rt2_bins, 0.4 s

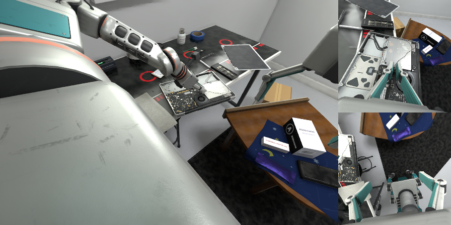R 493 47 254, 0 0 -100, 0 -100 0, 144. L 612 384 38, 67 -18 -72, -26 -96 0, 10. Camera 162 60 508, 38 50 -78, 80 -61 0

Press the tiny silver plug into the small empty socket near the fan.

0 128 128 128 128 128 128 0 128 127 128 129 129 128 241
